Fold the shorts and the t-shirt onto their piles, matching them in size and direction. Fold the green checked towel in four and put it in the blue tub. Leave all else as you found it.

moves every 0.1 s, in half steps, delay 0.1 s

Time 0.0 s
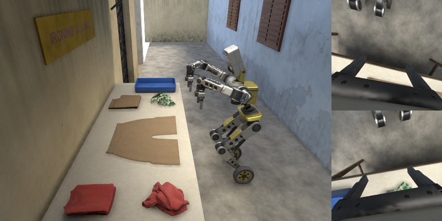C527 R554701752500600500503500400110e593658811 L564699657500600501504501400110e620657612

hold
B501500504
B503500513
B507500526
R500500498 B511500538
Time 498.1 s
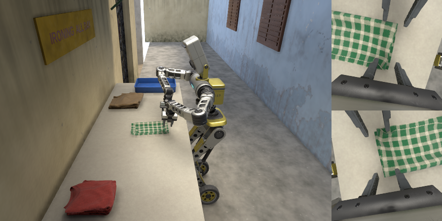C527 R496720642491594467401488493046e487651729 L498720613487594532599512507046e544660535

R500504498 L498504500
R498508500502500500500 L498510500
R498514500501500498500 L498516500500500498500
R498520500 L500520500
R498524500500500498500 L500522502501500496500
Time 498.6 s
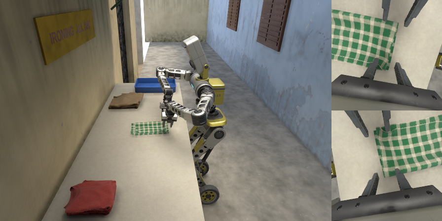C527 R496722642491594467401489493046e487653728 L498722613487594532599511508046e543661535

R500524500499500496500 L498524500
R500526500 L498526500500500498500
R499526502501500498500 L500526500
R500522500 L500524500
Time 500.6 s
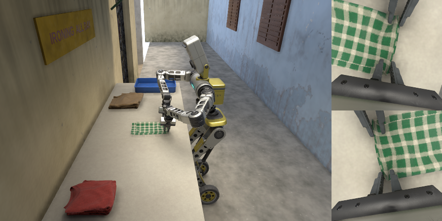C527 R494731642494594467401491493014e486658728 L496731614490594532599508507013e540664537

R488512501502500500493 L489512497500500500493
R484512502500500502493 L486512495500500498494
R486512501 L486512495
R488514501502502500500
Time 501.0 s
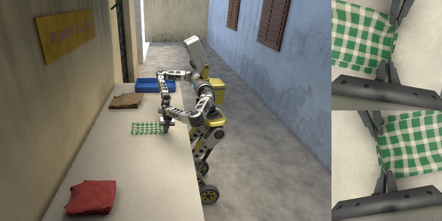C527 R493731642494594466401490492007e486658728 L495731614490594532599508507009e539664537

hold
hold
R492508502 L493506496e496494501
R492500502 L493500496
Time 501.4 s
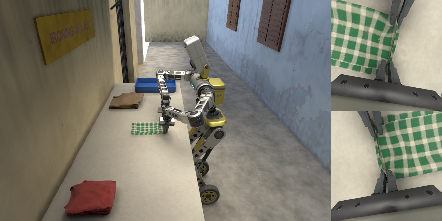C527 R492731642494594467401491493006e486658728 L494731613490594532599508507007e539663537

R492490502 L493490498
R494478501 L496480499
R498468500500500502495 L496470501499500502500
R498466500 L498466500500500502495
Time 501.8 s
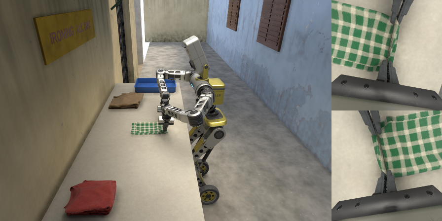C527 R491727642493594467401491493002e486655729 L493727613490594532599509507003e539662537

R496466499500500502500 L496466499500500502500
R494466499500500502500 L494466499499500504500
R494468499499500502500 L494468499
R494474499499500502500 L494472499500500502500
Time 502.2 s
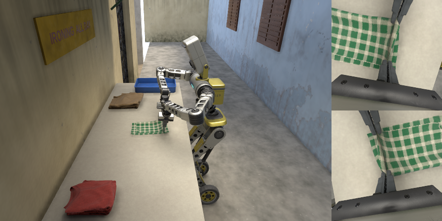C527 R490719642492594467401489493002e487651730 L492719613488594532599511507002e540659537

R496480499500500502500e502480500 L496480499500500502500
R496484499500500502500 L496486499
hold
hold
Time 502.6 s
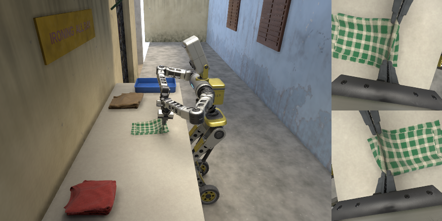C527 R489716642491594467401488493002e487648730 L491716613487594532599512507002e540659537

hold
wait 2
R502506501 L502506501
R504514501 L504514501
R506522501500500498500 L506522501500500498500
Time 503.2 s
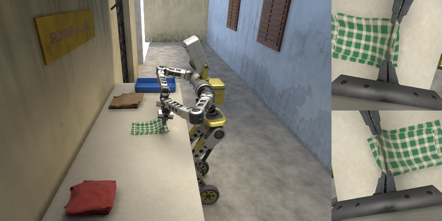C527 R489717642491594467401488493002e487648730 L492717613487594532599512507002e540659537

R508528500501500496500 L508526500501500496500
R510532500501500496500 L508532500501500496500
R510534500 L510534500
R510532500500500498500 L511532502500500498500
